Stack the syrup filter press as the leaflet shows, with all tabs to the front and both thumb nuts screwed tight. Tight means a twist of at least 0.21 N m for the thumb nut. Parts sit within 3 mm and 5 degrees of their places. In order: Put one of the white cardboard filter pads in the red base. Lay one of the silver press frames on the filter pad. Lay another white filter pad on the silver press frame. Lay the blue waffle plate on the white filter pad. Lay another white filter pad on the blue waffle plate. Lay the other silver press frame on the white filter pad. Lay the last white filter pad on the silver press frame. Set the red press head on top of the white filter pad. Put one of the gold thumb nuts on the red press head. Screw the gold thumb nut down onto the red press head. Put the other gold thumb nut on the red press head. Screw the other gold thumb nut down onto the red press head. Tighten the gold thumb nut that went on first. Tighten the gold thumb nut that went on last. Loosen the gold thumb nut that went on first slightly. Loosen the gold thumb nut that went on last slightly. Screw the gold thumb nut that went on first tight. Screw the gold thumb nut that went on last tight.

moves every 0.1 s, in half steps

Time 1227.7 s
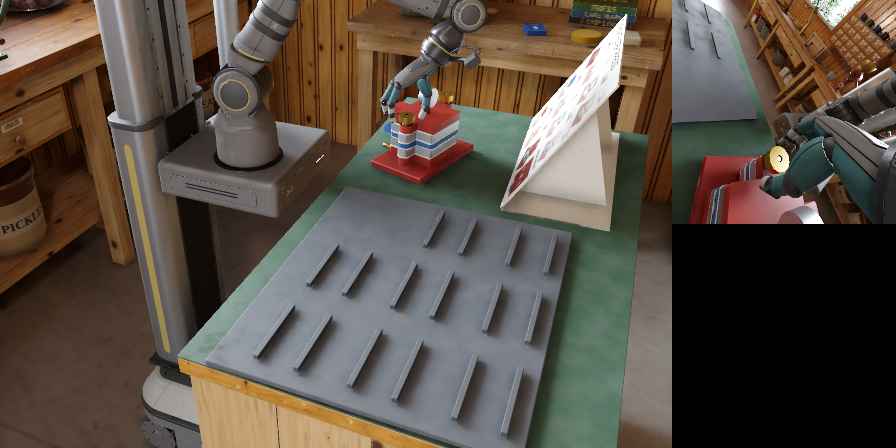C533 R534629546500600501401501484044t513511604i518568605m503568605e484566562

hold
hold
hold
hold
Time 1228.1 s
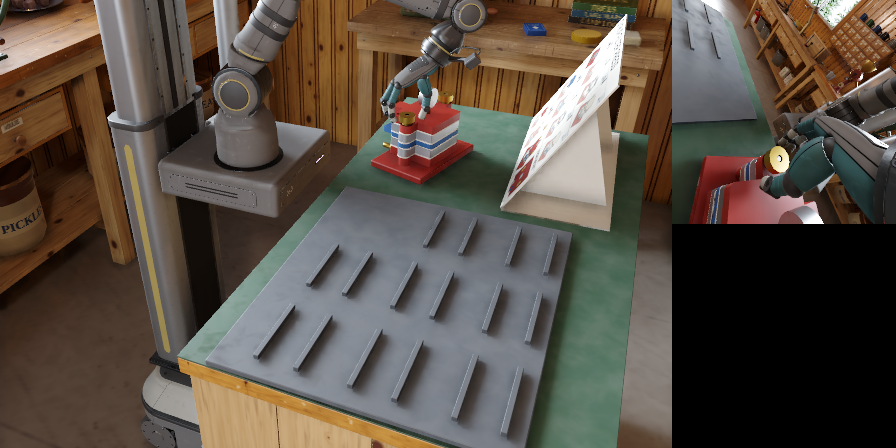C533 R534629546500600501401501484044t513511604i518568605m503568605e484566562

hold
hold
hold
hold
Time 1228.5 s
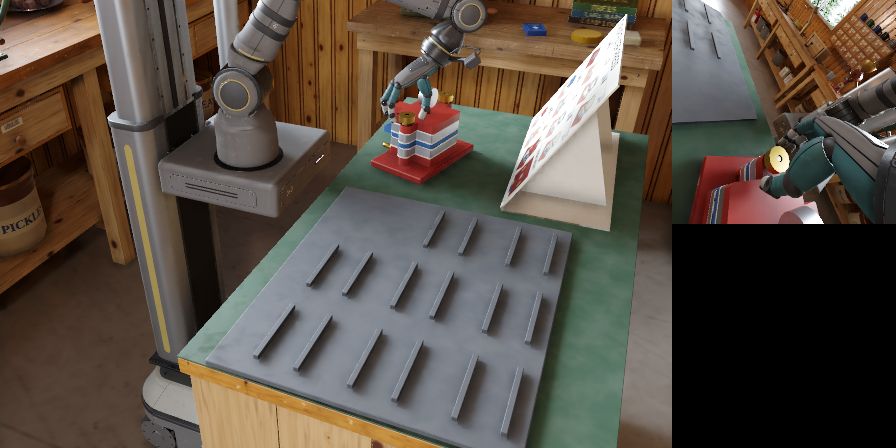C533 R534629546500600501401501484044t513511604i518568605m503568605e484566562

hold
hold
hold
hold
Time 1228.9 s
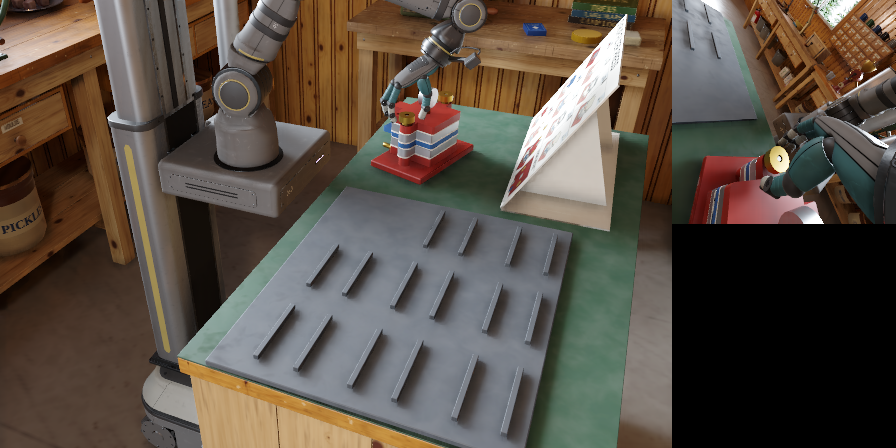C533 R534629546500600501401501484044t513511604i518568605m503568605e484566562

hold
hold
hold
hold
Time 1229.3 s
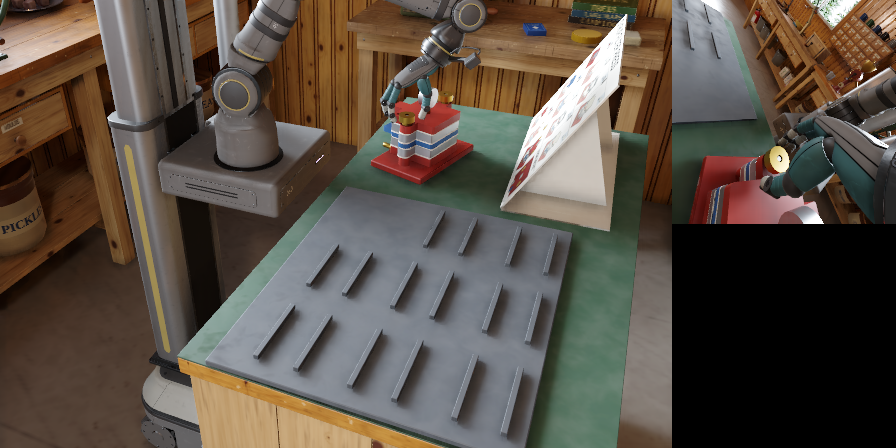C533 R534629546500600501401501484044t513511604i518568605m503568605e484566562

hold
hold
hold
hold
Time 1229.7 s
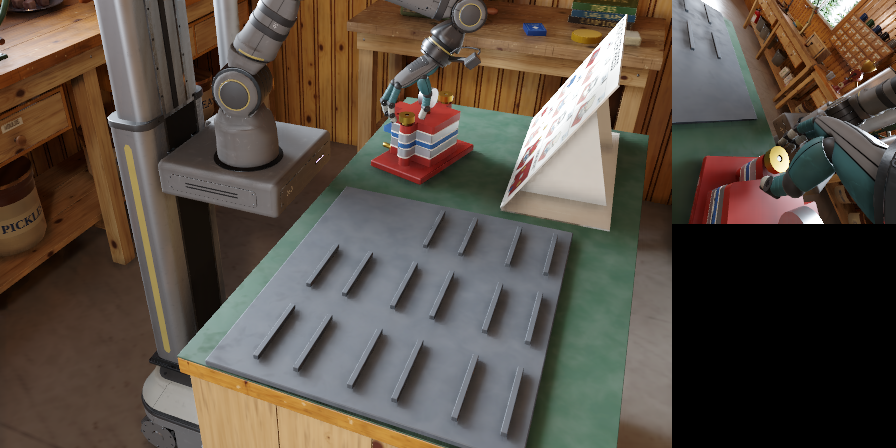C533 R534629546500600501401501484044t513511604i518568605m503568605e484566562

hold
hold
hold
hold
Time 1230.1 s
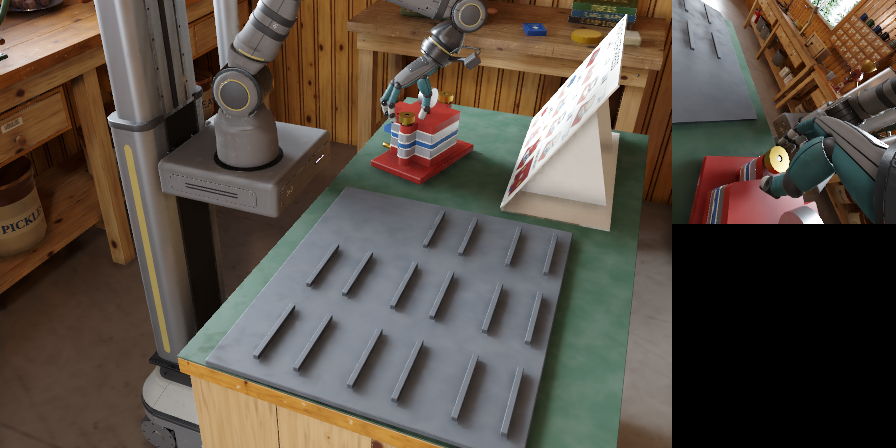C533 R534629546500600501401501484044t513511604i518568605m503568605e484566562

hold
hold
hold
hold
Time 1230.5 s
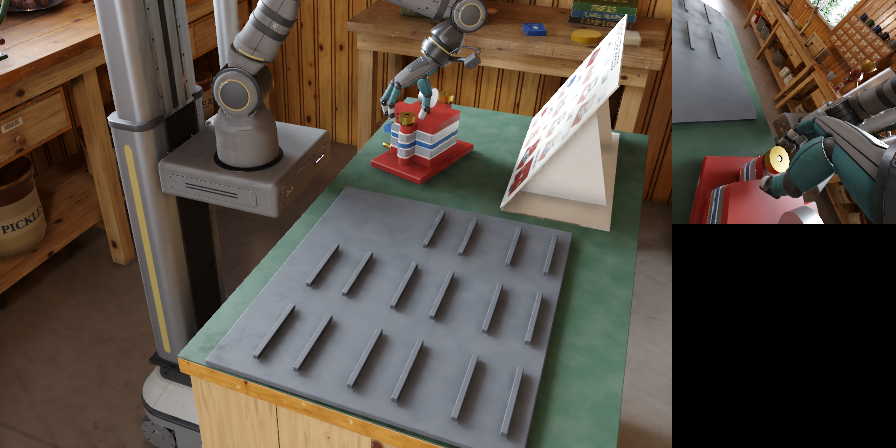C533 R534629546500600501401501484044t513511604i518568605m503568605e484566562

hold
hold
hold
hold
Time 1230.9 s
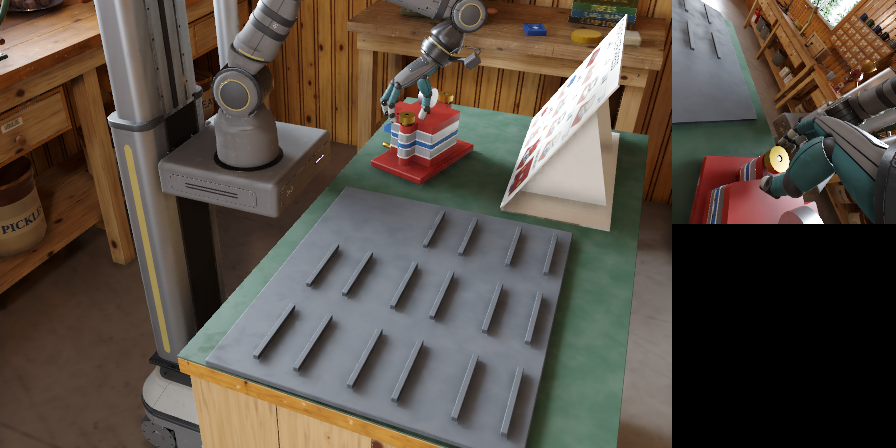C533 R534629546500600501401501484044t513511604i518568605m503568605e484566562

hold
hold
hold
hold
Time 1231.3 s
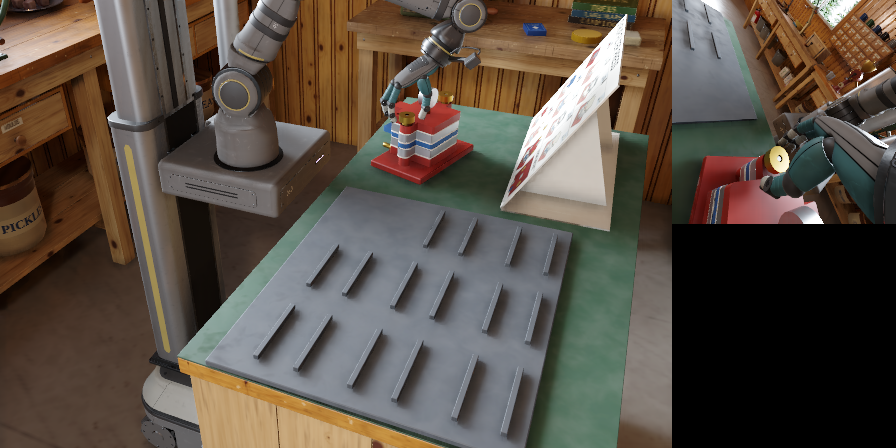C533 R534629546500600501401501484044t513511604i518568605m503568605e484566562

hold
hold
hold
hold
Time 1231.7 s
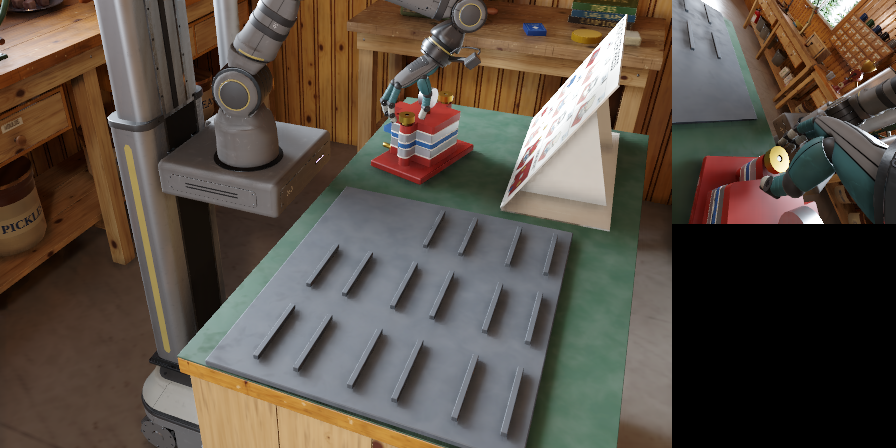C533 R534629546500600501401501484044t513511604i518568605m503568605e484566562

hold
hold
hold
hold
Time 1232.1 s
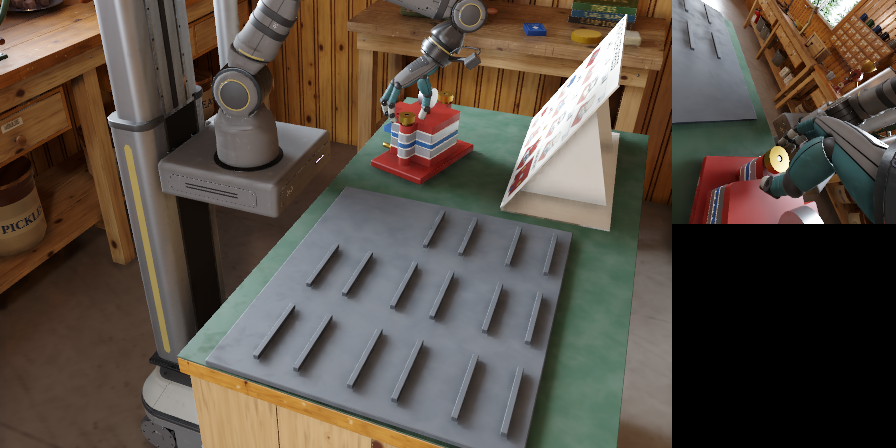C533 R534629546500600501401501484044t513511604i518568605m503568605e484566562

hold
hold
hold
hold
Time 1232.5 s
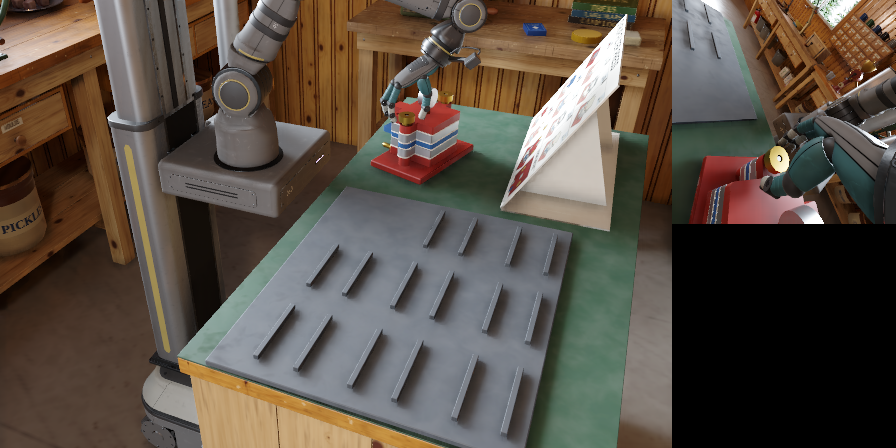C533 R534629546500600501401501484044t513511604i518568605m503568605e484566562

hold
hold
hold
hold
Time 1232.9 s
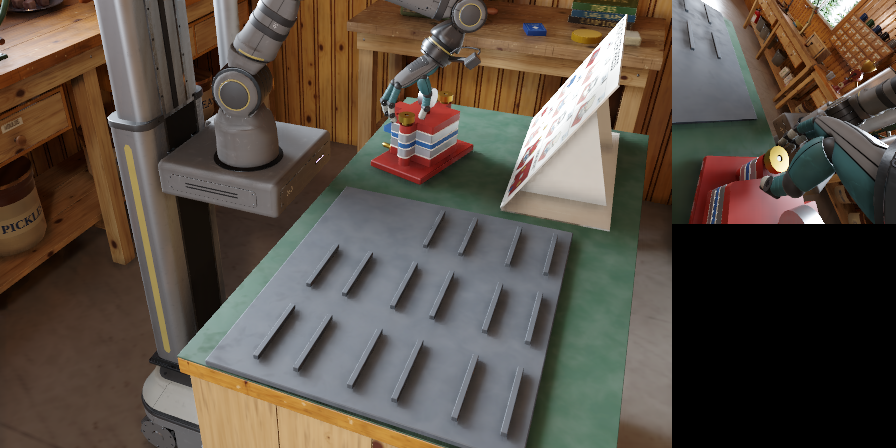C533 R534629546500600501401501484044t513511604i518568605m503568605e484566562

hold
hold
hold
hold
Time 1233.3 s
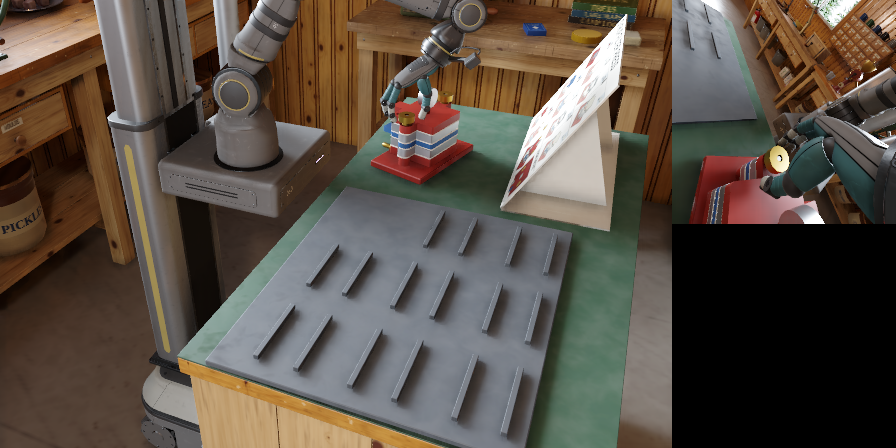C533 R534629546500600501401501484044t513511604i518568605m503568605e484566562

hold
hold
hold
hold
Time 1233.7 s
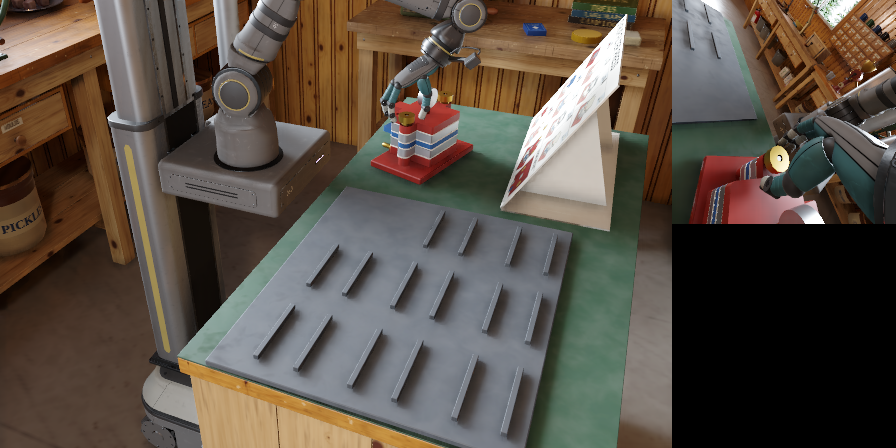C533 R534629546500600501401501484044t513511604i518568605m503568605e484566562

hold
hold
hold
hold
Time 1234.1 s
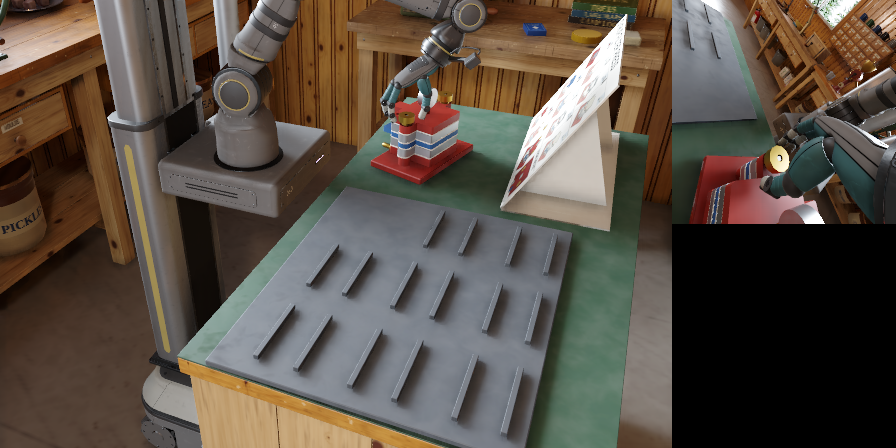C533 R534629546500600501401501484044t513511604i518568605m503568605e484566562

hold
hold
hold
hold
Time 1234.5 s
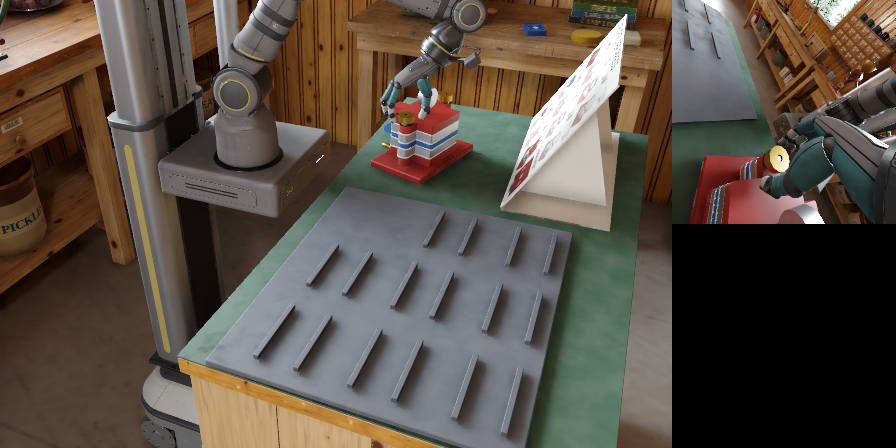C533 R534629546500600501401501484044t513511604i518568605m503568605e484566562

hold
hold
hold
hold
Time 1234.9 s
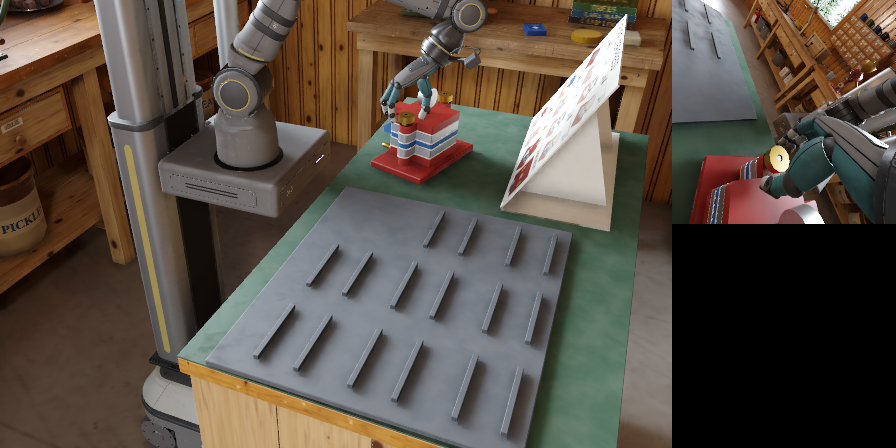C533 R534629546500600501401501484044t513511604i518568605m503568605e484566562

hold
hold
hold
hold
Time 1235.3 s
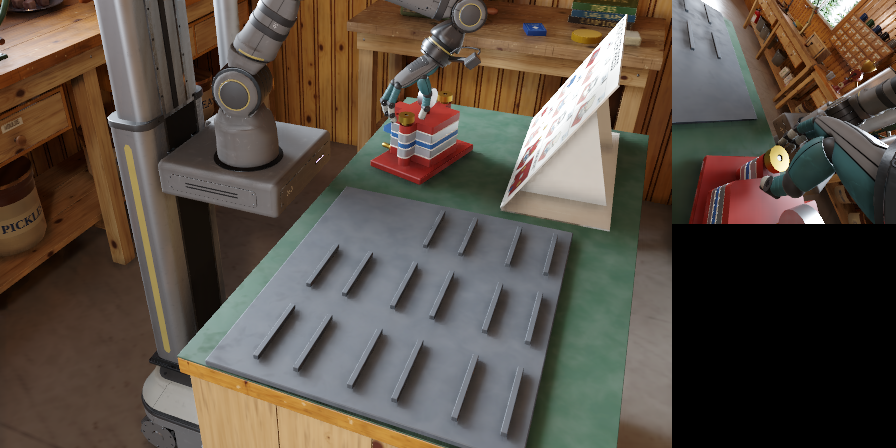C533 R534629546500600501401501484044t513511604i518568605m503568605e484566562

hold
hold
hold
hold
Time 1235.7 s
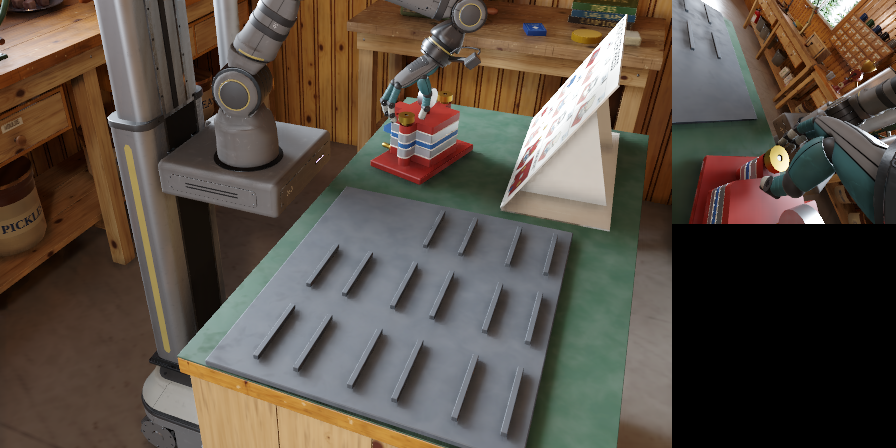C533 R534629546500600501401501484044t513511604i518568605m503568605e484566562

hold
hold
hold
hold
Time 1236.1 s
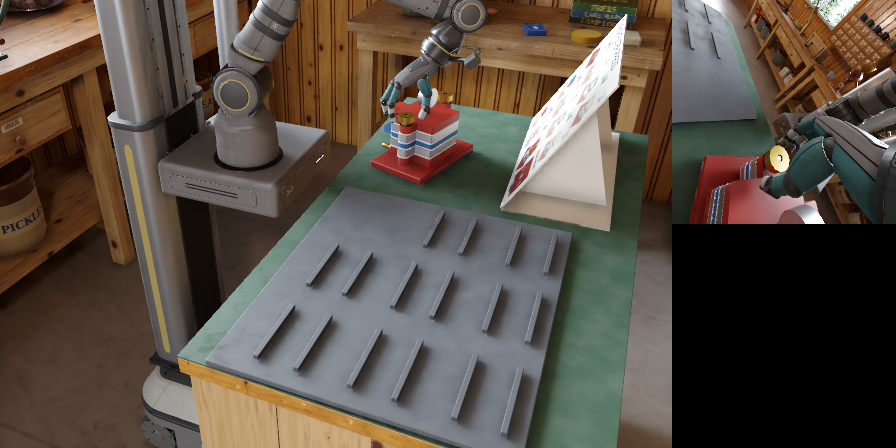C533 R534629546500600501401501484044t513511604i518568605m503568605e484566562

hold
hold
hold
hold
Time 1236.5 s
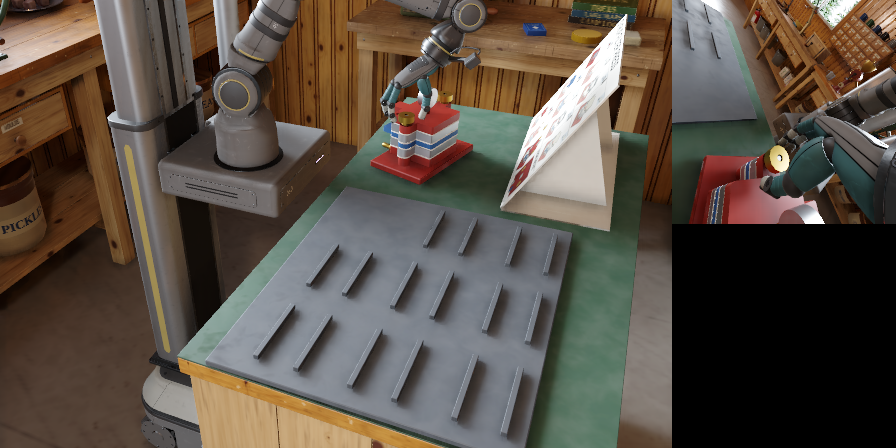C533 R534629546500600501401501484044t513511604i518568605m503568605e484566562

hold
hold
hold
hold
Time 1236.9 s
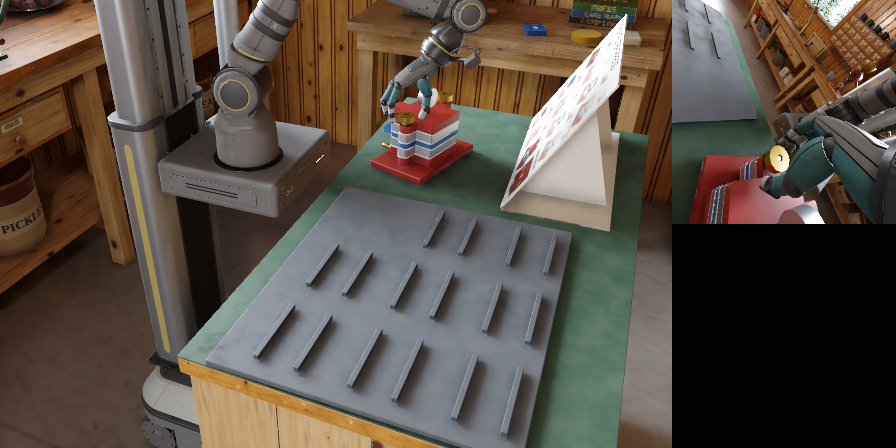C533 R534629546500600501401501484044t513511604i518568605m503568605e484566562

hold
hold
hold
hold
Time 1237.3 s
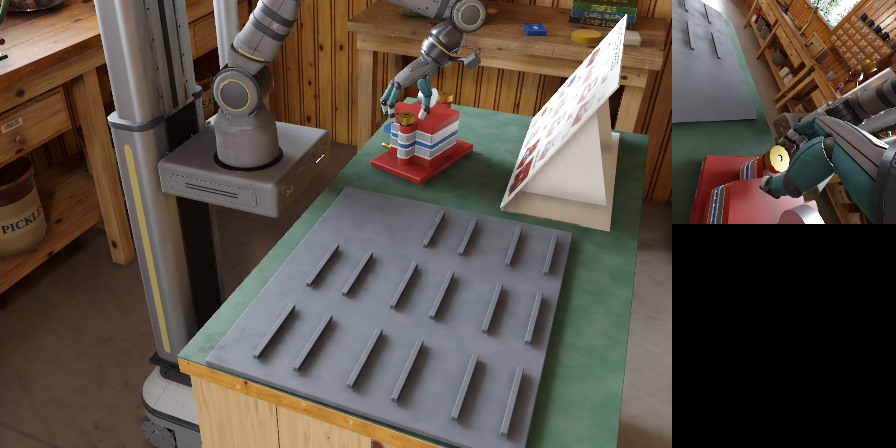C533 R534629546500600501401501484044t513511604i518568605m503568605e484566562

hold
hold
hold
hold
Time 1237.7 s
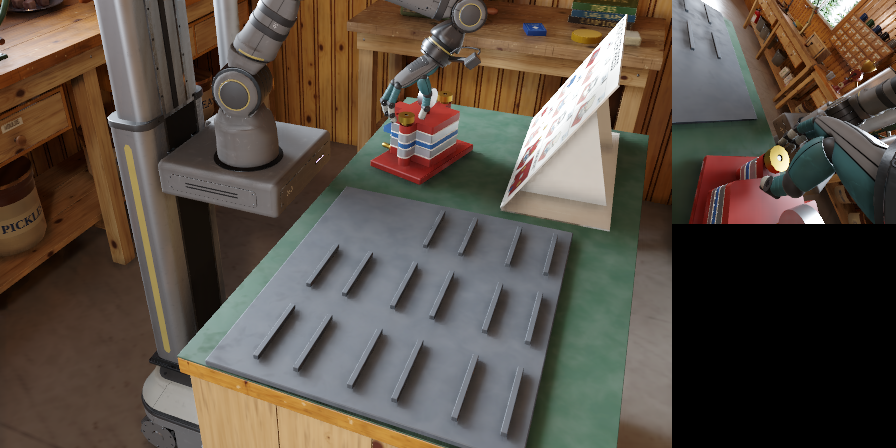C533 R534629546500600501401501484044t513511604i518568605m503568605e484566562

hold
hold
hold
hold
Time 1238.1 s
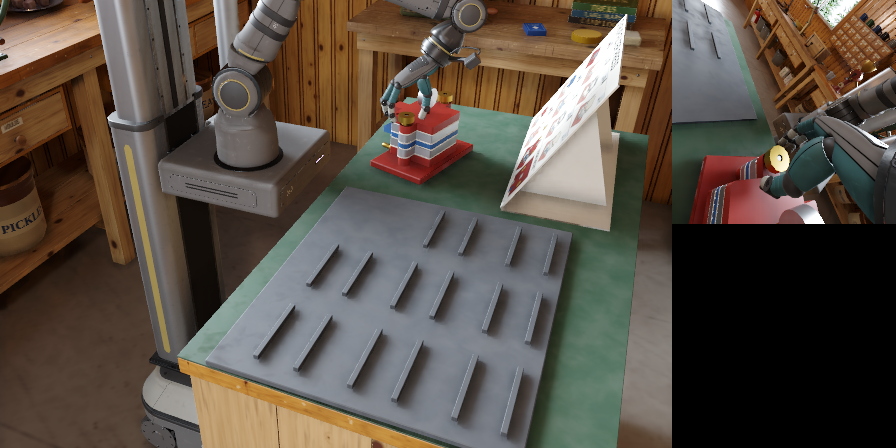C533 R534629546500600501401501484044t513511604i518568605m503568605e484566562

hold
hold
hold
hold
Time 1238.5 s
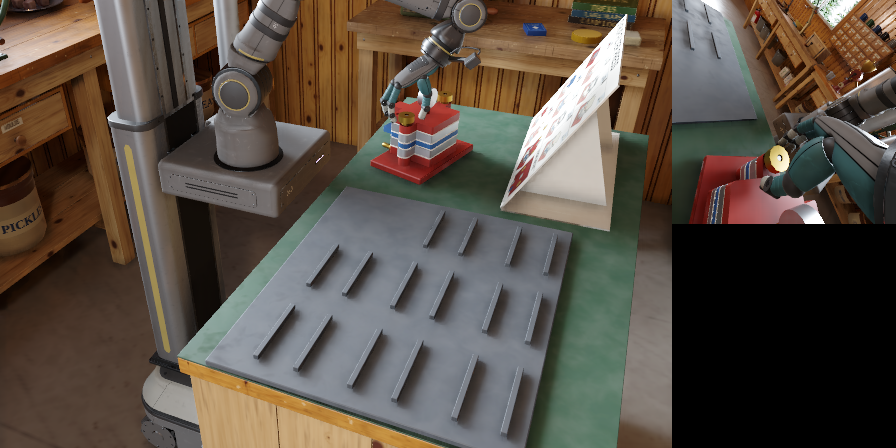C533 R534629546500600501401501484044t513511604i518568605m503568605e484566562

hold
hold
hold
hold
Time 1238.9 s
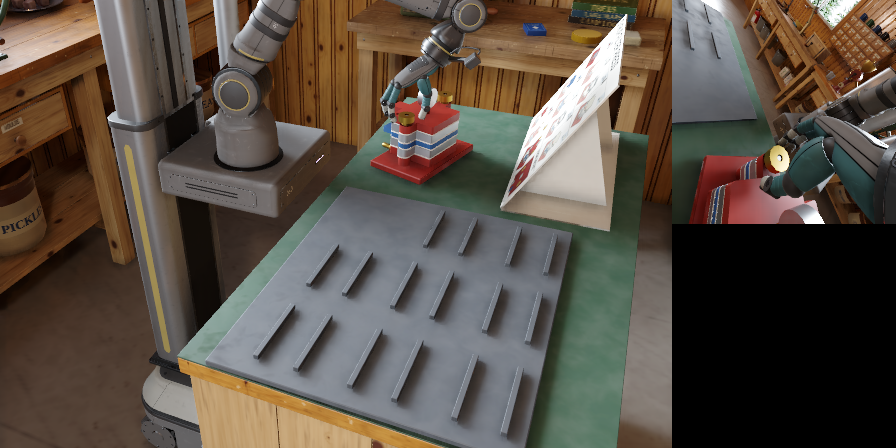C533 R534629546500600501401501484044t513511604i518568605m503568605e484566562

hold
hold
hold
hold
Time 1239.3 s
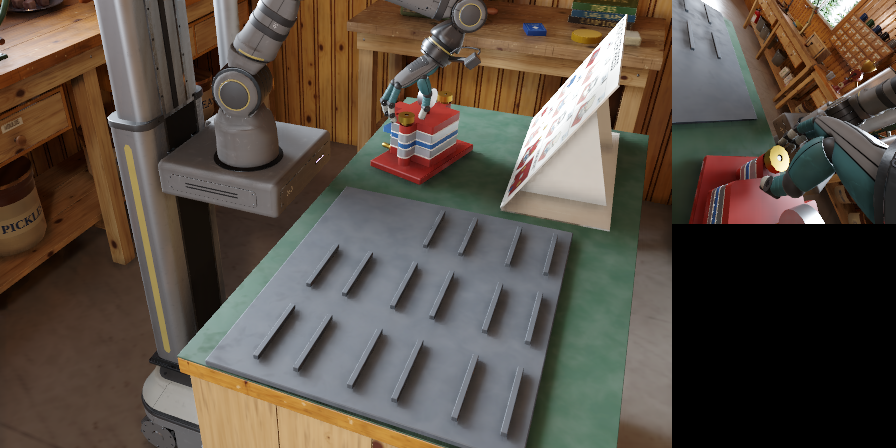C533 R534629546500600501401501484044t513511604i518568605m503568605e484566562

hold
hold
hold
hold
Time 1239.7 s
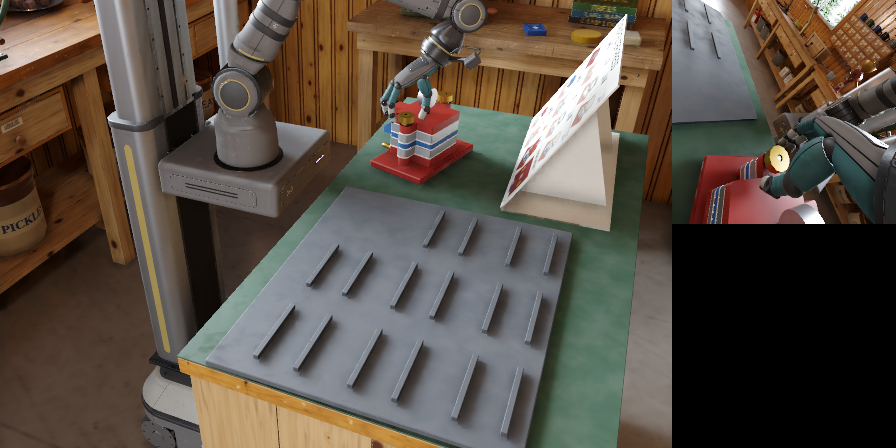C533 R534629546500600501401501484044t513511604i518568605m503568605e484566562

hold
hold
hold
hold
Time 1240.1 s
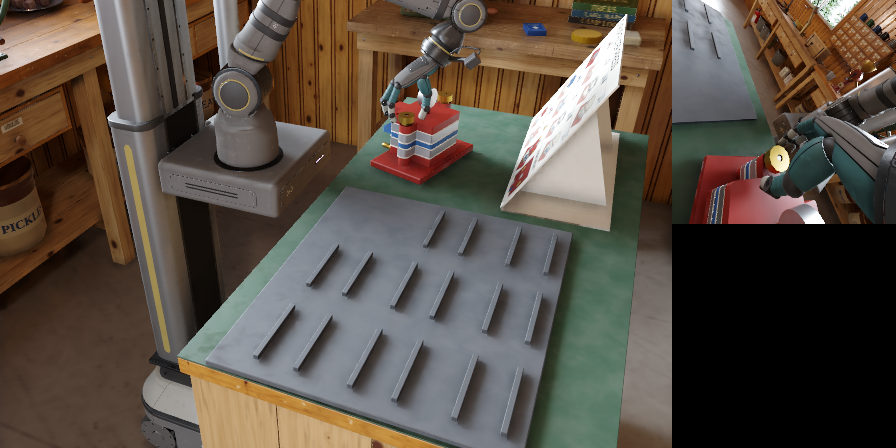C533 R534629546500600501401501484044t513511604i518568605m503568605e484566562

hold
hold
hold
hold
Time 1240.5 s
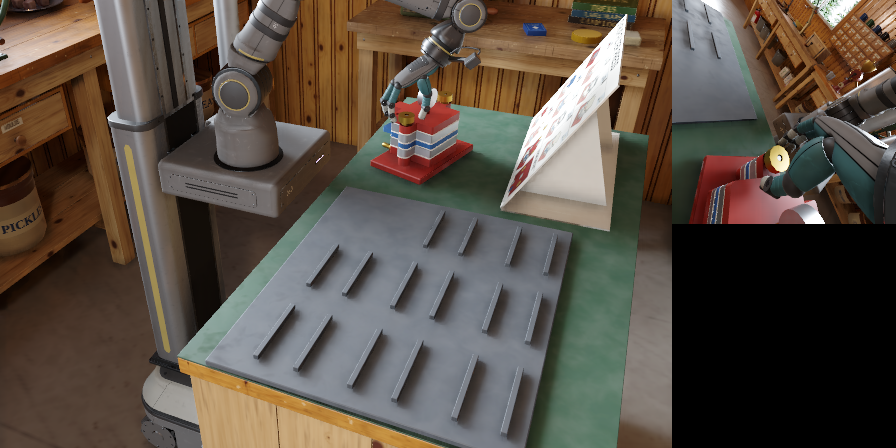C533 R534629546500600501401501484044t513511604i518568605m503568605e484566562

hold
hold
hold
hold
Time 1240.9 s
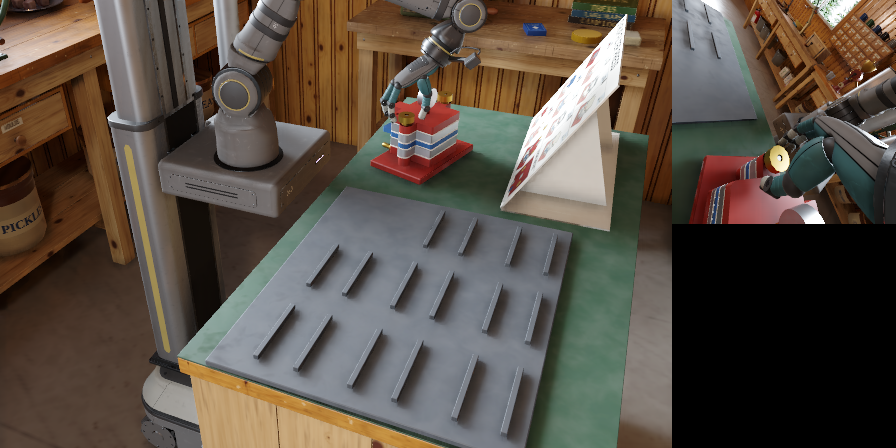C533 R534629546500600501401501484044t513511604i518568605m503568605e484566562

hold
hold
hold
hold
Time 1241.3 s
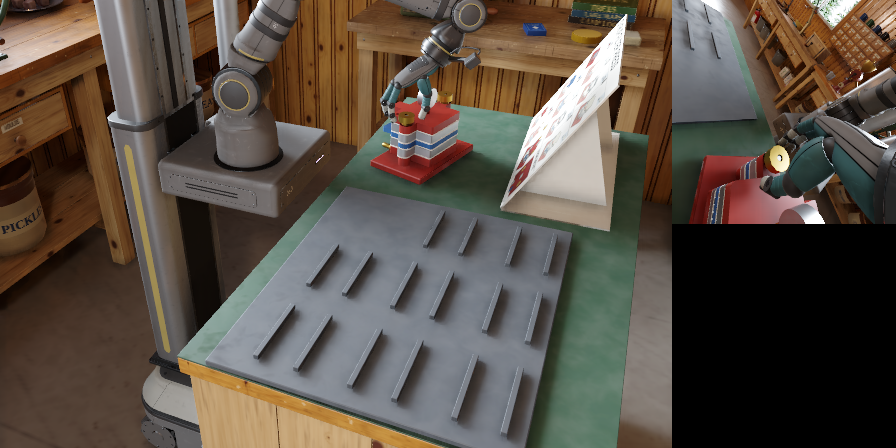C533 R534629546500600501401501484044t513511604i518568605m503568605e484566562

hold
hold
hold
hold
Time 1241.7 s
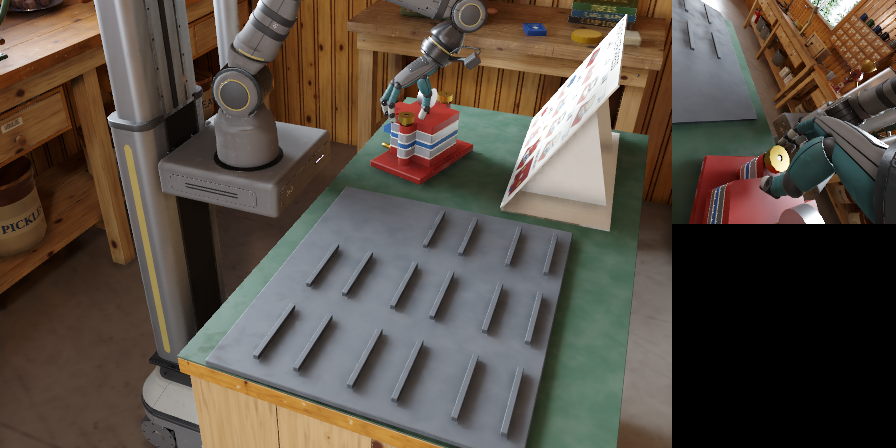C533 R534629546500600501401501484044t513511604i518568605m503568605e484566562

hold
hold
hold
hold
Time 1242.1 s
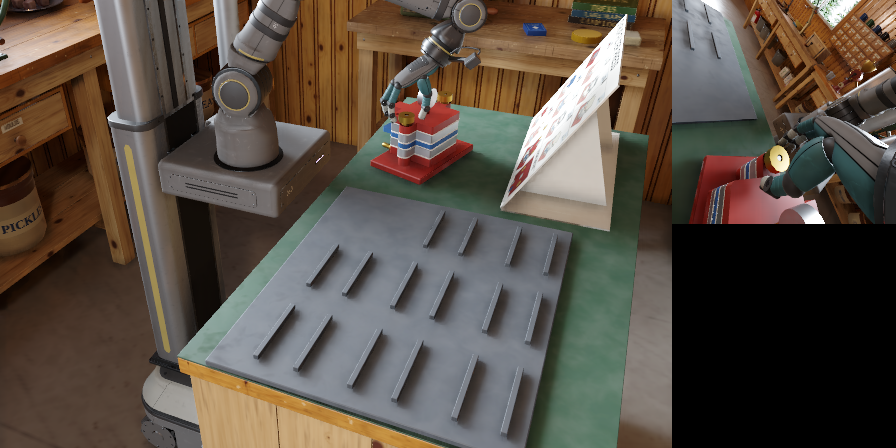C533 R534629546500600501401501484044t513511604i518568605m503568605e484566562

hold
hold
hold
hold
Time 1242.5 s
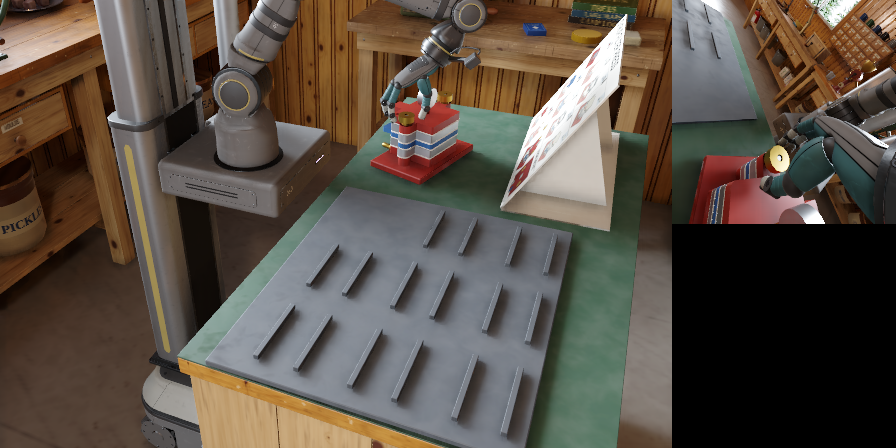C533 R534629546500600501401501484044t513511604i518568605m503568605e484566562

hold
hold
hold
hold
hold
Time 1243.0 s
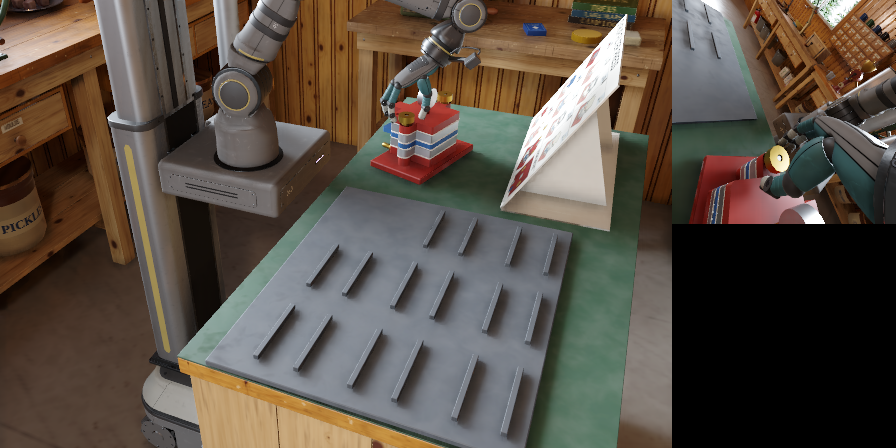C533 R534629546500600501401501484044t513511604i518568605m503568605e484566562

R497500497501502498500
R495500496
R495500496500504500500
R497498497500504500500
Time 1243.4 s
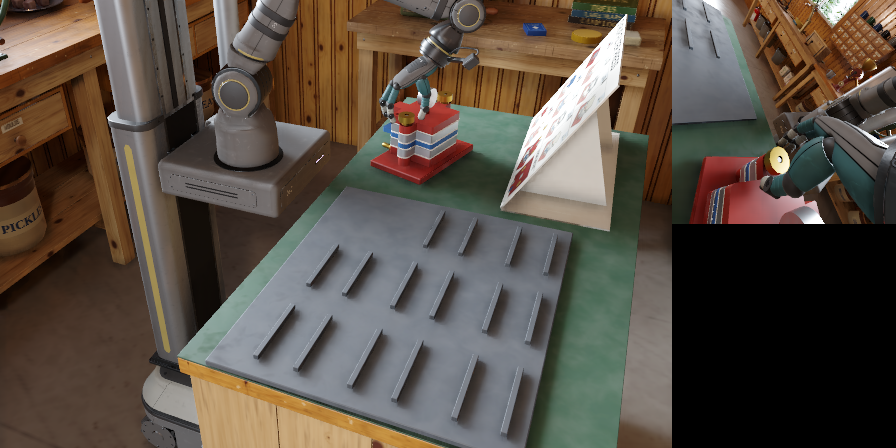C533 R533629546501600501401501485044t513511604i518568605m503568605e483566562

hold
hold
R501500498
hold
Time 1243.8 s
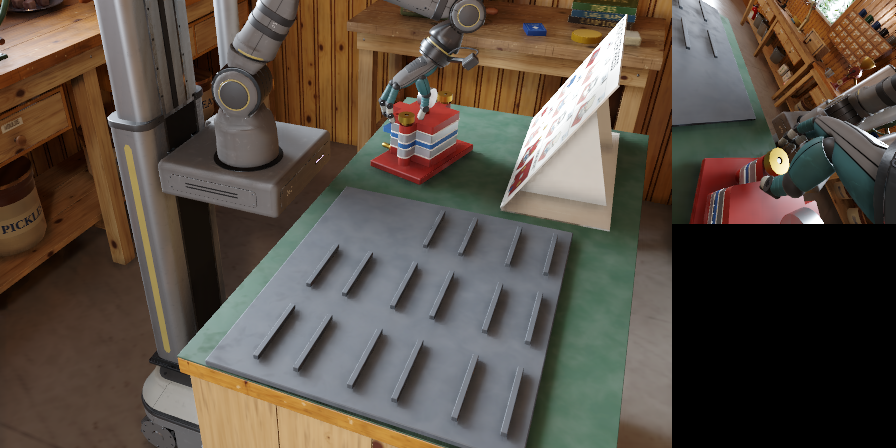C533 R533629546501600501401501487044t513511604i518568605m503568605e483566562

hold
hold
hold
Rt500504501i500497500m500497500
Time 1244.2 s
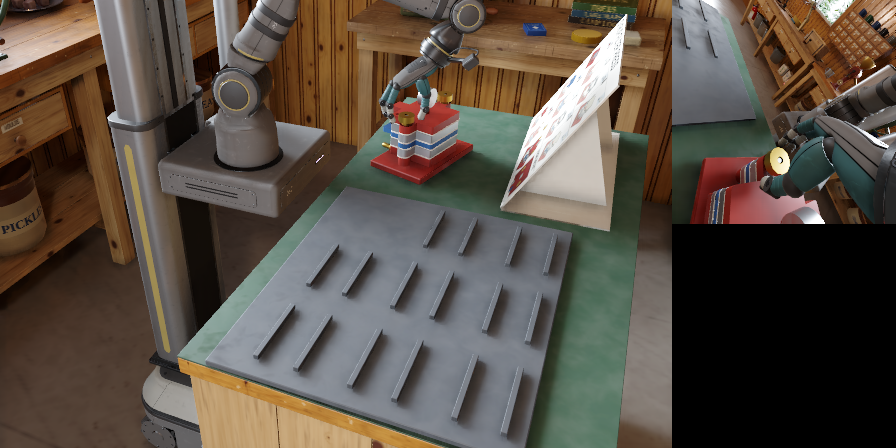C533 R533629546501600501401501487044t513511604i518568605m503568605e484566562

Rt500509501i500491500m500491500
Rt500512500i500488500m500488500
Rt500512500i500488500m500488500
Rt500504499i500497499m500499499
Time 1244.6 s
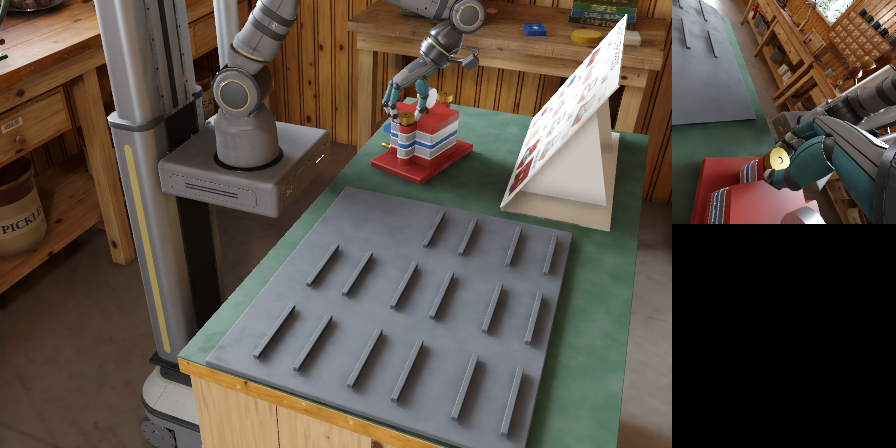C533 R533629546501600501401501487026t513519605i518558606m503558605e484566562

Rt501513497i499492498m501498499
Rt502523492i499486495m501495497
Rt503526491i499484495m501493498
R498498499502496501500t502525491i499483494m500491497
R499498502502476501500
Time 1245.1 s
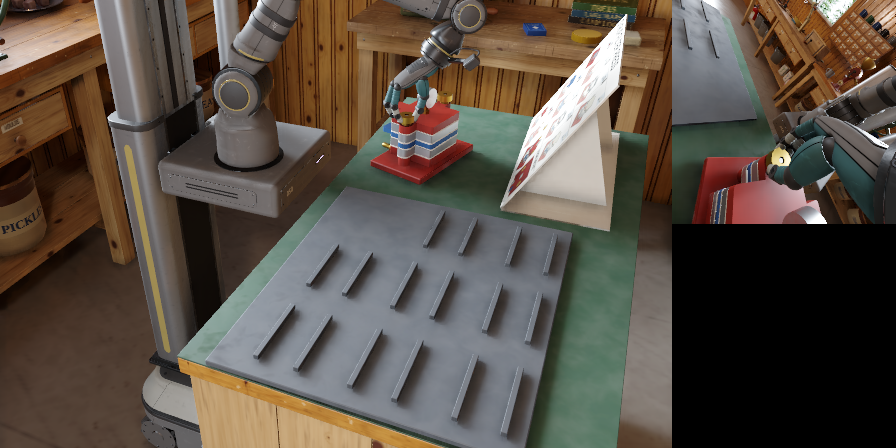C533 R534629546501600501401501485016t514526603i518554604m504555604e484566562

R499498502500458500500i499485495
R499496502500462500500t501522491
Rt501522491
hold
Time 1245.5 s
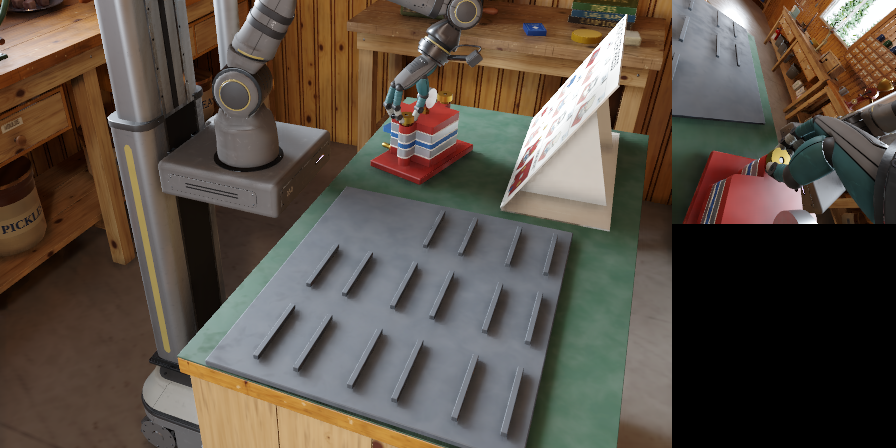C533 R534629546501600501405501468015t516527603i518554605m503555604e482565563

hold
hold
R497498503500494500500t498521491m501492497
R497498503500476500500
R497498503500458500500t498522491i499484494m501491497
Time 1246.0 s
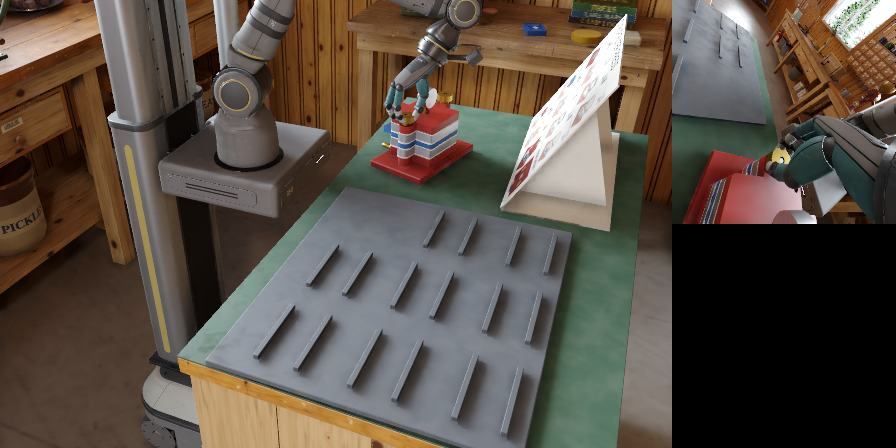C533 R534629546501600501406501466014t516527603i518553605m503555604e481564564

R497498503500460500500
hold
R499498502
Rt494522491
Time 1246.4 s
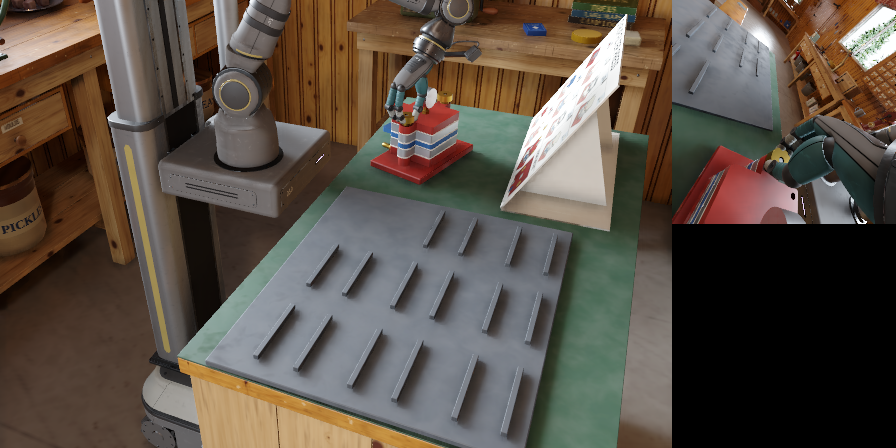C533 R534629546501600501414501448013t519527603i517553605m503553604e479563565

hold
Rt494520492i500485495
hold
Rt493520492m500493497
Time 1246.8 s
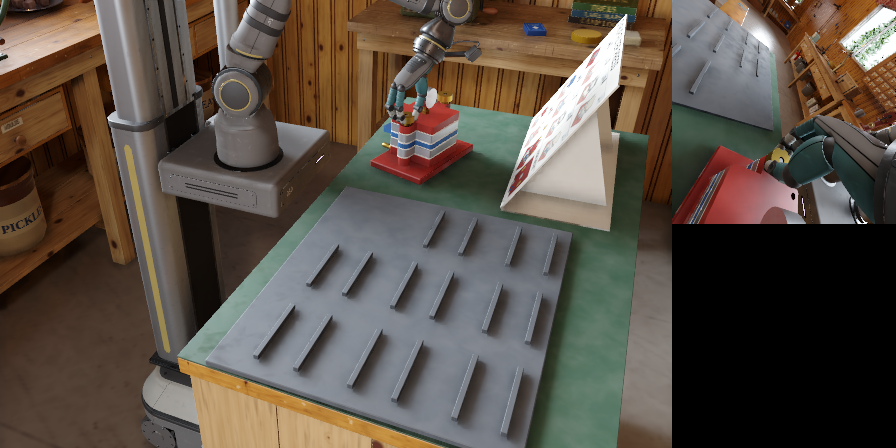C533 R534629546501600501414501448013t518527603i518553605m504554605e479563565

R499498502499490502500t493518493i499487495
R499498502499470502500m500494498
R499498502500448500500t493517494i499488496
R499498502502434501500t492516494
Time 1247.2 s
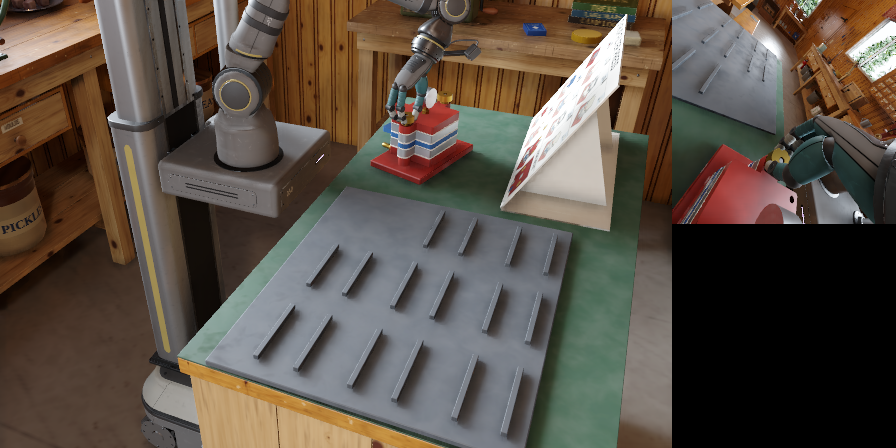C533 R534629546500600501422501437014t518527604i518553605m503553605e477562565

R499498502502428501500i499489496
R499498502500426500500t491515494
R497498501500428500500t491514495m501495498
R497498501500428500500
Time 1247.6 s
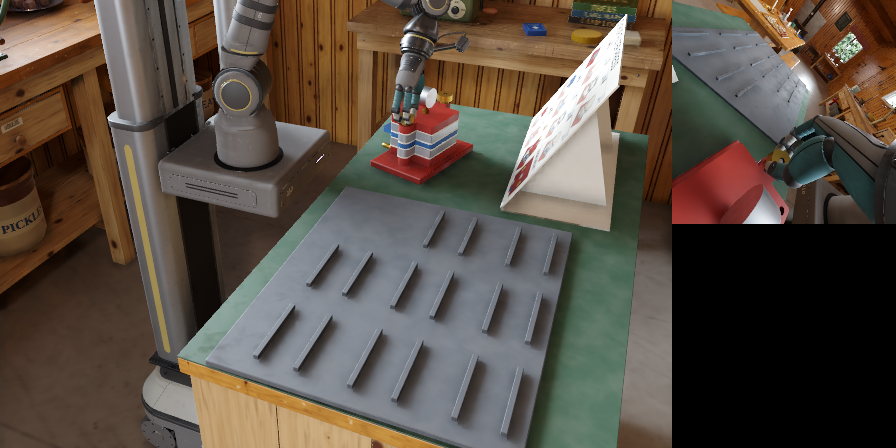C533 R535629546500600501454501411014t517526604i518553605m503553605e469560567

R496498500500428500500t491515494
R495498502500428500500
R493498501500428500500t494518493m501493497
R494498499499428502500t495520492i499487495
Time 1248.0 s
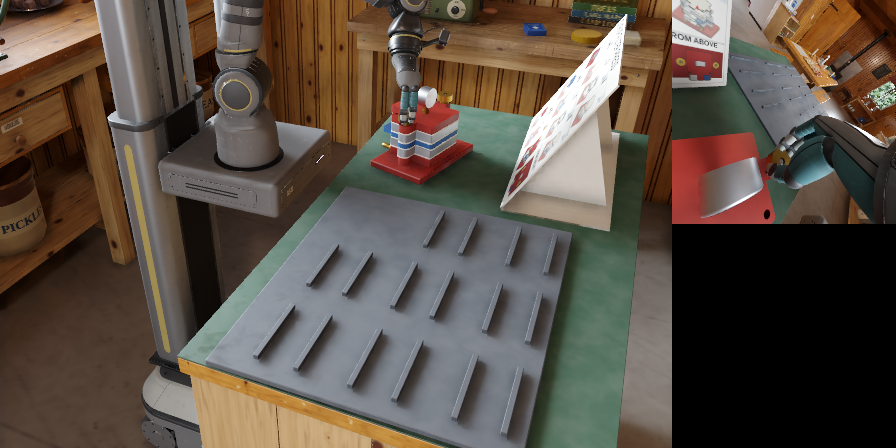C533 R535629546499600501494501400015t515526604i518553605m503554605e458558569

R494498499499436502500t495521491i499486495m501491496
R495498498499458502500t495522491
hold
hold
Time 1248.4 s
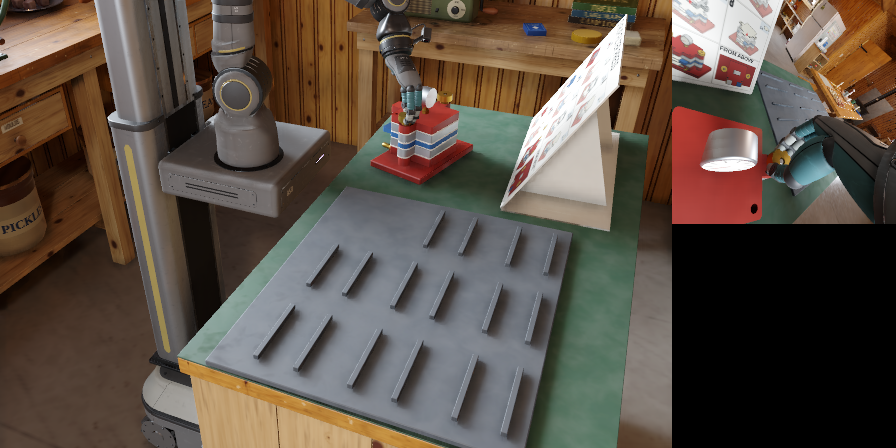C533 R535629547499600500522501403014t515526604i518552605m504554605e451557570

Rt495520492i499487495
hold
R495498498500492500500t495518493i499488496m500492497
R495498498500470500500
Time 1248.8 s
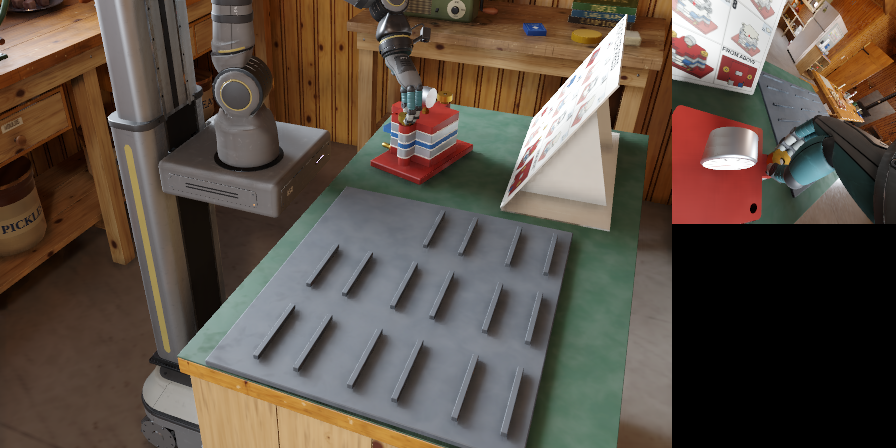C533 R535629547499600500525501403015t514526604i518553605m504554605e451557570

R495498498500448500500i500489496
R493498495500434500500t495517494
R493498495500430500500
R494498493500430500500t495516494i499490497m501493497
